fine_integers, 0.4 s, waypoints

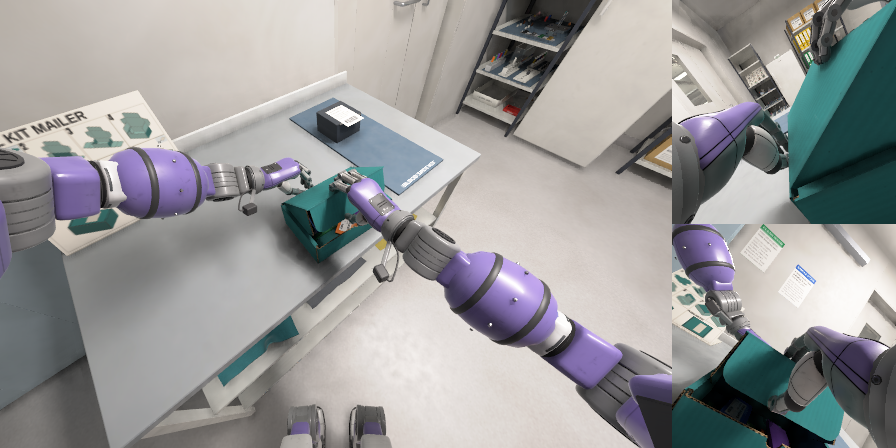R 480 -14 960, 57 44 -69, 55 42 72, 57, tips 15 11 124, 21 83 125, 4 83 125, -12 83 122. L 586 83 889, 23 -42 -88, -59 66 -47, 3, tips 15 -37 124, 21 -56 126, 4 -56 125, -12 -57 121. Base. Head 0 54. Camera 126 0 1373, 58 0 -81, 0 -100 0
48046,-1407,96019,11562,23376,9950,5703,1521,1127,12423,2118,8322,12528,416,8339,12539,-1247,8348,12169,58567,8309,88942,-10179,27912,-7486,344,1508,-3748,12424,2138,-5594,12550,389,-5590,12512,-1246,-5656,12140,0,0,0,7,9507

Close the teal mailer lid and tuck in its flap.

47555,-1746,94147,11340,22932,10587,5765,1514,1076,12445,2110,8256,12526,419,8315,12536,-1244,8362,12171,58549,8288,88912,-10160,27915,-7480,344,1524,-3728,12413,2146,-5543,12518,395,-5566,12571,-1247,-5652,12142,1,-7,0,29,9501
